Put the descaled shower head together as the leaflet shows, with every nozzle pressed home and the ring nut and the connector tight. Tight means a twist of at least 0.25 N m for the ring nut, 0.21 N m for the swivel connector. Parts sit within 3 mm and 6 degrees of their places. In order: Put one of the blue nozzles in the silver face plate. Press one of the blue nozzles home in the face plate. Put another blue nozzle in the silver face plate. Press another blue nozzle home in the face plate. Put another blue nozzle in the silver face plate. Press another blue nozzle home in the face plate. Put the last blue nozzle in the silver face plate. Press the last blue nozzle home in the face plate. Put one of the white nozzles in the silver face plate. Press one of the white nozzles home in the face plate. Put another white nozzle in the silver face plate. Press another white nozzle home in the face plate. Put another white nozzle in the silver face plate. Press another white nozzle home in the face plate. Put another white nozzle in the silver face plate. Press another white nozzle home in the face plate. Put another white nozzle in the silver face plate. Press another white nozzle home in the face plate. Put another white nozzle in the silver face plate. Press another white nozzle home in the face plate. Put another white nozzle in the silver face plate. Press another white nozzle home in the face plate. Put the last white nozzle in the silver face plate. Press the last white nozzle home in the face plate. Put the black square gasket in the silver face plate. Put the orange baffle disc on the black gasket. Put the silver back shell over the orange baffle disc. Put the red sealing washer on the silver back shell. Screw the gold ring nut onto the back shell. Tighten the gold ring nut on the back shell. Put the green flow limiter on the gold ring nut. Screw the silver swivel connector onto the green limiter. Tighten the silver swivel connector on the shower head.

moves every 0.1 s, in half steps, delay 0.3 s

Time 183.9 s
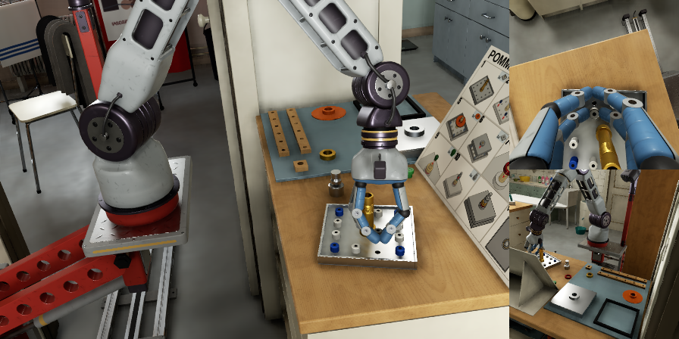C529 R538631429493594466402500518000t518492646i518504646m482514646r482486646e480503467

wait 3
R498506492t500502498
R494510485
R495512487
R499510494t500503499
R500510500
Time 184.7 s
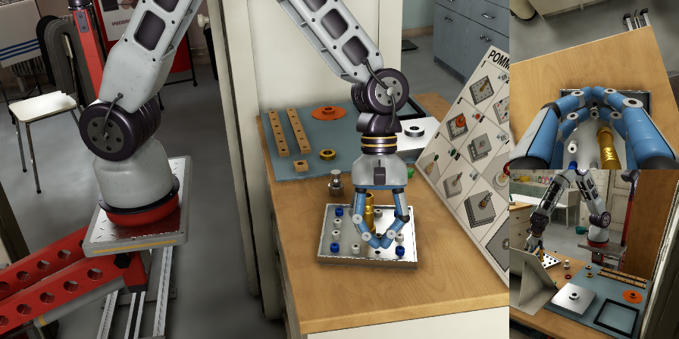C529 R538633429494594466402500518000t518492646i518504646m482514646r482486646e481504466

R500508500
R501508502
R500508500
hold
Ri500497498
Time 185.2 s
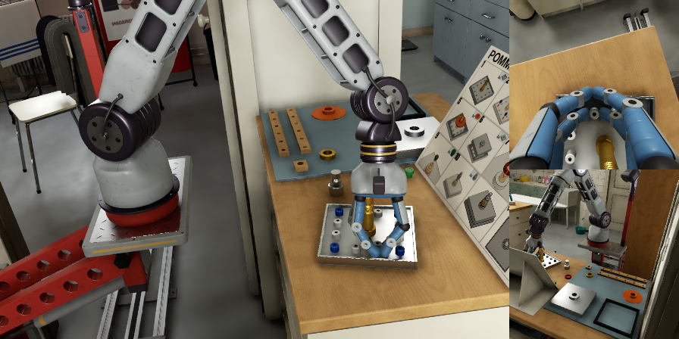C529 R537636427494594466402500518000t518491646i518504646m482514646r482486646e482505465

R500502500
Ri500497499
Rt500502499
R500504500t500499500i500502500m500497499r500503499
Rt500492501i500510501m500501500r500499500
R500504500t500489500i500515500m500504500r500496500
Rm500504500r500496500
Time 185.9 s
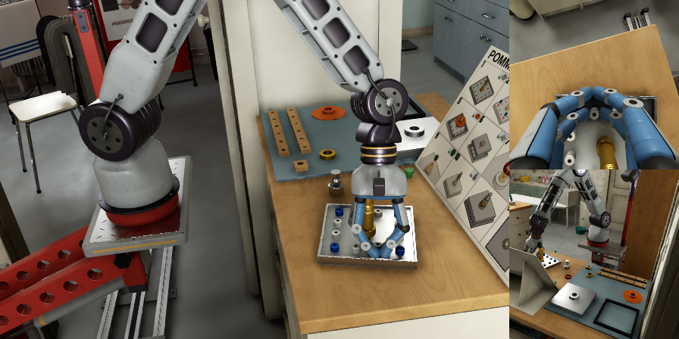C529 R537636427494594466402500518000t518492646i518505646m482514646r482486646e482505465

R500492500t500495500i500508500m500504500r500496500
R500484500t500499500m500502500
R500474500i500501500r500499500
R499474498
R499482498i500499500
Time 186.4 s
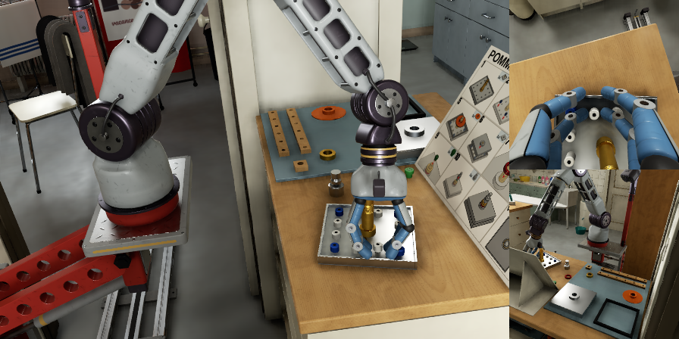C529 R537636427494594466402500518023t518480646i518519646m482518646r482482646e482505465

hold
Rt500501500
hold
Ri500499500m500499500r500501500
Rt500503500i500496500m500496500r500504500
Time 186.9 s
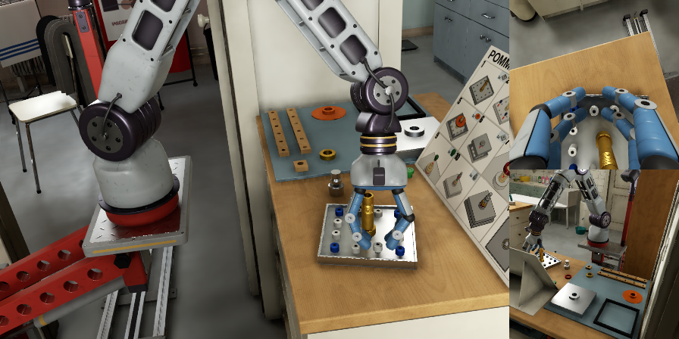C529 R537631427494594466402500518022t518481646i518519646m482518646r482481646e479503466

Rt500504500
Ri500496500m500496500r500504500
Rt500504500i500496500m500496500r500504500
Rt500504500i500496500m500496500r500504500
Ri500496500m500496500r500505500
R502502499t500504500i500496500m500495500r500505500
Ri500496500m500495500r500505500
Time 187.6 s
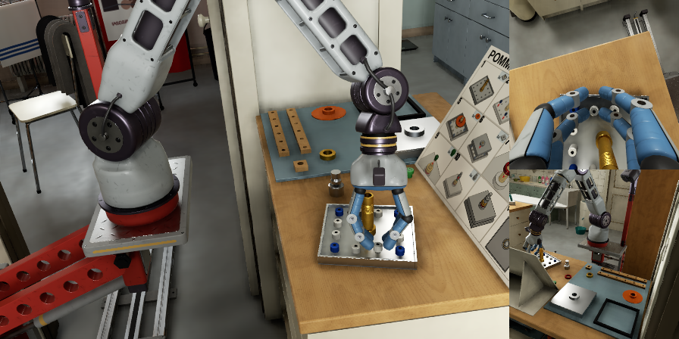C529 R537632427494594466402500518013t518486646i518514646m482514646r482486646e479503466

R500506500t500504500i500496500m500495500r500505500
R500508500t500504500i500495500m500496500r500505500
R500514500t500504501
R499516498t500499500i500499499m500498499r500502499
R498520496t500504498i500492497m500491497r500509497
